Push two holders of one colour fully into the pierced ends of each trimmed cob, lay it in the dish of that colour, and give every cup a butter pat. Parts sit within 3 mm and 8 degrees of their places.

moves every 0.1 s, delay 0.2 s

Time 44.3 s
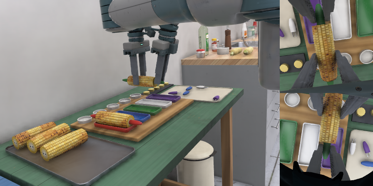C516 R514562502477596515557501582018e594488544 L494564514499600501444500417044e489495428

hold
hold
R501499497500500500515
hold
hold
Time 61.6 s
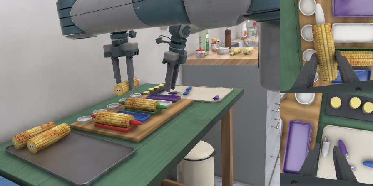C516 R525577524478596514558501582034e616497547 L480564492500600501590500457044e466496407

R500506498e496500500
R499513498500500500490
R499518498
R499517498
R500512499
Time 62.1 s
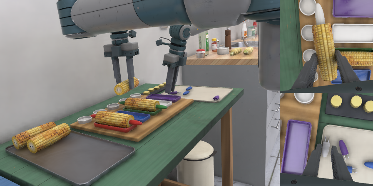C516 R525579523478596514558501582024e616497547 L480564492500600500590500457044e466496407

R500506499
R500503499
R500503499500500500476
hold
R500502499
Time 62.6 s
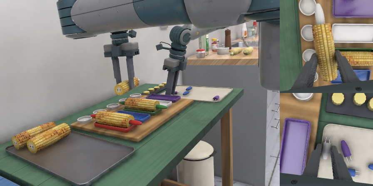C516 R525583523478596514558501582024e615499547 L480563492500600500590500457044e466496407

hold
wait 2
R500494497 L500498498500493500500
R498485493 L501498498500483500500
R491471480 L502498497500466500500
R484460465 L503498496501452500500
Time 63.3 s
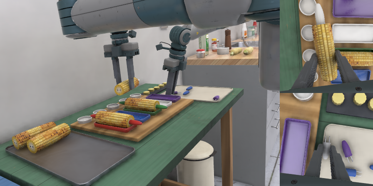C516 R525583523478596514558501582018e615499547 L480564492500600500591500459044e467496407

R478454450 L503498495501442500500
R475454440e444477495 L503499495501437500500e499502499
R472463435e435478491 L504498495500437500500e500505500
R470473434 L504498496500440500500
R468486438 L503498496500452500500
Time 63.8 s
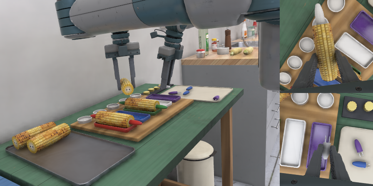C516 R519568508478596514558501582018e602493546 L481564491500600501596500527044e466496406

R467494445 L502498497500466500500
R472498459 L501498498500481500500
R480499472
R489499484
hold
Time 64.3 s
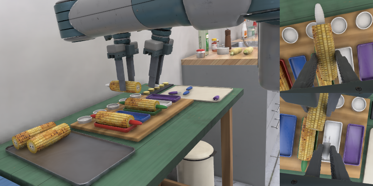C516 R506561483478597515558501582018e573488537 L482564490500600500559500581044e466497406

R499499496
hold
hold
R496497498
R492495498
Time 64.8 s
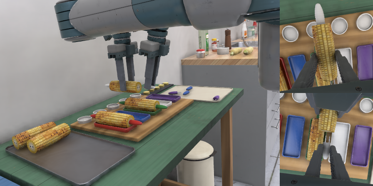C516 R503561479478596514558501582018e569488535 L482564490500600500557500582044e466497406

R491496499
R492499500
R495502501
R497504501
R498504501
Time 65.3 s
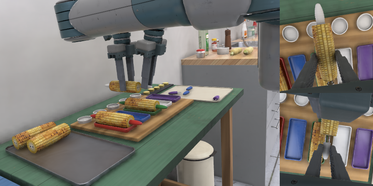C516 R500560479478597514558501582018e567488534 L482564490500600500557500582044e466497406

R497503501500500501500
R492500505501500502500
R487498509502500503500
R484497510503501504500
R485498510503501504500
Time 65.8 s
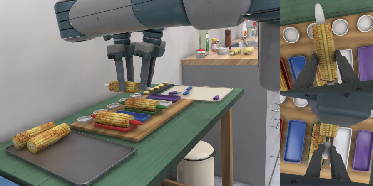C516 R499562480477596514557502582018e567489534 L481564490498600501557500582044e465497406

R488498508e500497500
R493498505e500499500
R500497499500500501500e502498501
R506496494498500498500
R507497493
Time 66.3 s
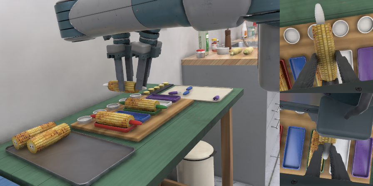C516 R495561482476596516558501582018e566488533 L481563491498600501556501583044e466497406

R504496495498500499500
hold
hold
R502498496499500500515
hold
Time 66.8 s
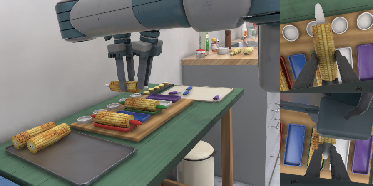C516 R497561481478596515558501581018e567488533 L482563490500600499557501582044e466497407

R501499497
hold
R501499498500501500500
R507499495500507500500
R514498490500516500500
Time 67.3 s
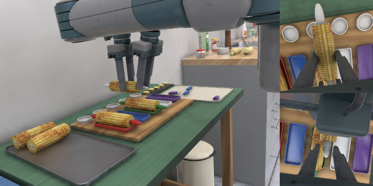C516 R497561480478596514558502581033e567488534 L482564490500600500557500582044e466497406

R523499484500531500500e485509493
R530499479500544500500
R535500478500554500500
R536500479500558499504
R536502485500561499500e482494489
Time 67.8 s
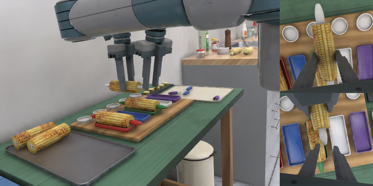C516 R506561475484597521585502552033e563489531 L482563490500600500557500582044e466497406

R536505494500564499497e492490494
R537507504501566499500
R539509511500567500500
R541509515500567500500
R541509516500567500500
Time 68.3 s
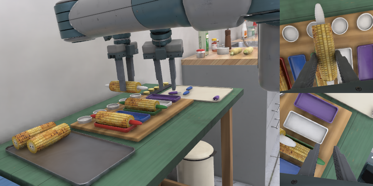C516 R520562472506597525596502471034e557488528 L482564490500600500557500582044e466497406

R540509514500567500500e549512524
R539509513500567499500e554508523
R538508513500567500500 L505500497
R538508513500567500500 L511502496
R537508513500567500500 L524506495
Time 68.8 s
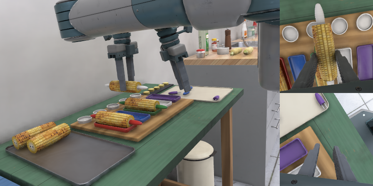C516 R538567479525597505515501401034e575493538 L482563490500600500557500582044e466497406

R535508513500567500500 L538510493
R533509514500566500500 L549514492500499500500
R533509515500566500500 L553515491
R533508516500566500500 L546513493
R532508517500567500500 L535509494
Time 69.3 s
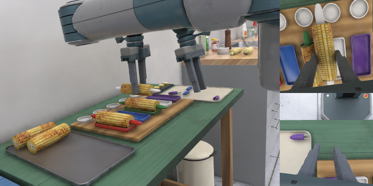C516 R553571487517597481424501435034e608498546 L496568489499600500556500583044e467499408

R531508517500566500500 L521506496
R530508518500563500500 L510507497
R525507515500553500500 L503507498
R519505512500540500500 L500505498
R511502507500524500500
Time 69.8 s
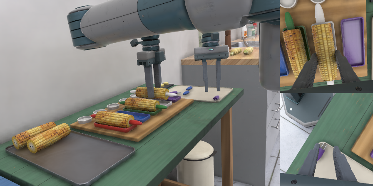C516 R566575496493597475404500528034e647499543 L508573488499600500556500583044e470503411

R506500503500512500500
hold
hold
R500499499
hold
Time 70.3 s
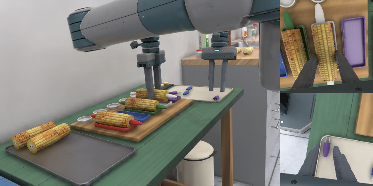C516 R570577499486596478417500555034e660498538 L508574488500600500556500583044e470504411

L501500499
L501503499
L501507499
L501510499
L501509499
L501506499501500500514
L501503499501500500513
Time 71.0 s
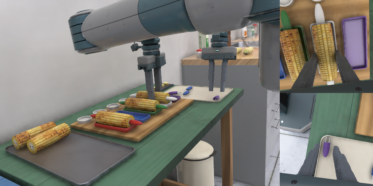C516 R570577499486597478416501555034e660498538 L508577488499600500556500583044e470506411

hold
hold
hold
L500495499
L499488499
L499479499
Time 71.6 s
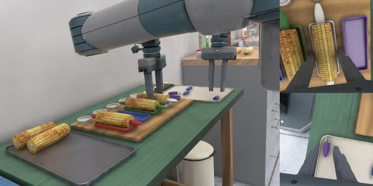C516 R570577499486597478416501555034e660498538 L508579488499600501556500583057e471507411

L500471498
L498471497500502500500
L493478494500506500495
L480488484499515500500
L464494472500527500500
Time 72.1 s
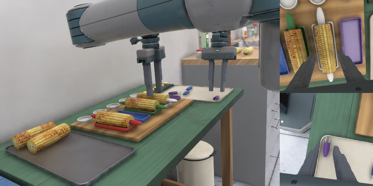C516 R570577499486597478416501555034e660498538 L508570488499600501557500582057e470502411

L448497461500538500500
L438498454500545500500
L433499451499549500500
L432501450499551500500
L433502451499552500500
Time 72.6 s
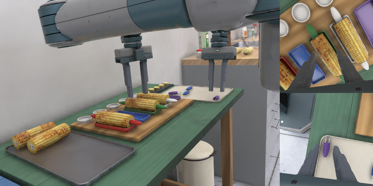C516 R570577499486597478416501555034e660498538 L489567473499600501589500546052e459499396

L433503452500552500500
L432503452500548500500
L432503451500542501500
L431503451500531501500
L431504451500519501500
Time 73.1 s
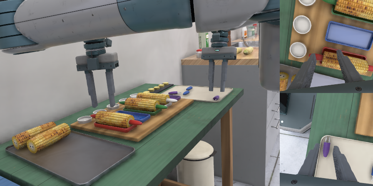C516 R570577499486597478416501555034e660498538 L460568451500600501596500472052e447499369

L431504451499509500500
L434503452
L445502459e497497468
L459501469500500501500
L476500482
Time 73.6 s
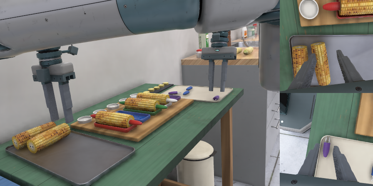C516 R570577499486597478416501555034e660498538 L431570429501600501587500450052e444500347

L489500491
hold
hold
hold
hold
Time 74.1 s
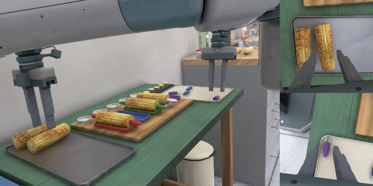C516 R570577499486597478416501555034e660498538 L423571423500600501587500450052e443499340

hold
hold
L501500500
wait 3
R500507499 L500509499
R500514499500500500490 L500518499
R500519499 L499526499
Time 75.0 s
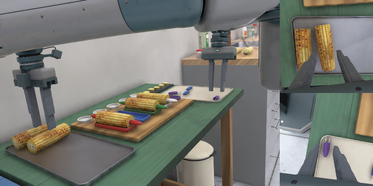C516 R570577499486597478416501555034e660498538 L423571423500600500587500451052e443499340

R500517499 L499526499
R501512499 L500521498
R501507499 L501514499
hold
R500502499500500500476 L501503499500500500460
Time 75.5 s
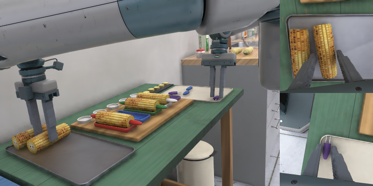C516 R570583499486596478416501555024e659500539 L423581423500600500587500450052e444504341

L500501499500500500460
L501500500500500500460
L501500500500500500490
L501500500500500500490
L501500499500500500490
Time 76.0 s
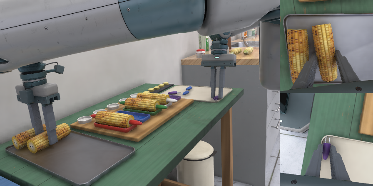C516 R570584499487597477416501555018e659500539 L423582423500600500587500451044e444505341

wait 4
R501493499501493501500 L502493501
R501484498501483501500 L506484504500497500500
R503469498500466500500 L517470515500491500500
R505458497500452499500e478489511 L531459527500483500500
R504453498500441499500 L545455541500475500500
R503454498500436499500 L554459549500469500500
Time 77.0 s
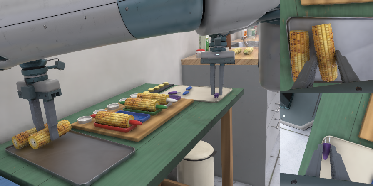C516 R570581499489597477410500544018e658499539 L424580424500600500588500452044e444503342

R496463497500433499500 L559471553500467500500e509487554
R489474494500433499500 L561484553500466500500e512492555
R480486491500433499500 L561494552501465500500e515497556
R474493489500433499500 L561499551501465500500e519501559
R470497489500433500500 L560498551501465500500e522500558
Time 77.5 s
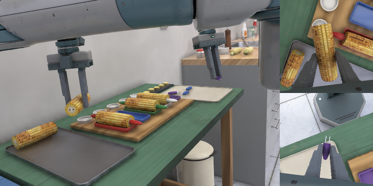C516 R570562498514597479415501448018e639494545 L446563447499600500600501496044e445496362

R468499489500433500500 L560497551501465500500
R468500489500434500500e429500498 L562497552501465500500
R466499489500434500500e432495494 L563498553501465500500
R465499489500434501500e439484490 L562499551501466500500
R464499489500433501500e447484489 L558500547501468500500
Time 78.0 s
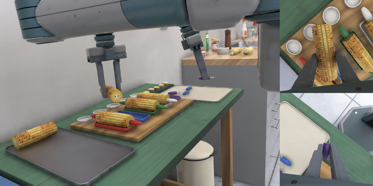C516 R558561493526596501500501400018e606494546 L472563471499600499588501548044e454496388

R463499488500433501500e454489488 L545499536501475500500
R463499487500433500500e462496489 L531499525501482500500
R463499486500434500500e471497491 L516498513
R463498486500434500500 L506498505501496500500
R462497486500433500500
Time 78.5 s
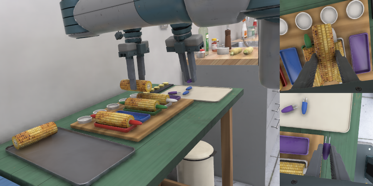C516 R543561488513596523585501447018e583489541 L493564491499600499560501580044e469496410

R460498487500433500500
R457498489500435501500e501499500
R457499492500439501500e505500502
R464499495500452501500e507506503
R475499496500467501500e504509501
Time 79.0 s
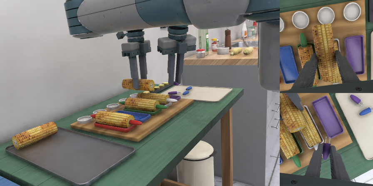C516 R526560483488597523590501544018e576488538 L495564493499600500557501582044e470496411

R487500497500482501500e504508501
R493498497500491501500e502505501
Re501501500
hold
hold
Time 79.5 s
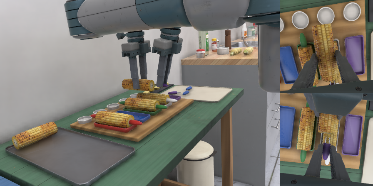C516 R515561482478596514559502581018e578490539 L495564493499600500557501582044e470496411

hold
hold
R498498498
R495498498 L501499498
R494499499
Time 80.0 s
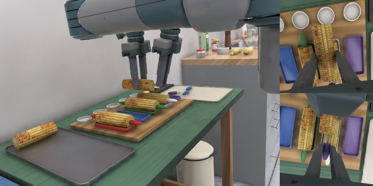C516 R514560481477596514558502581018e578490539 L495564493499600500557501582044e470496411

R494500500
R496502501
R497504501
R497504501
R496504502501500500500
